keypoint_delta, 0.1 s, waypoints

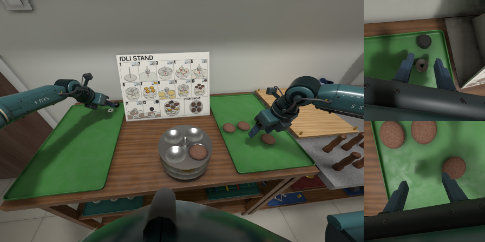R 298 397 355, -6 98 20, 96 0 28, 64. L -367 421 560, 15 79 60, 97 0 -24, 39. Base. Camera 480, 0 69 72, 100 0 0

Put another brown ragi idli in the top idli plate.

R568523526500499501500499501 L499501500505498499497499501 B500499500
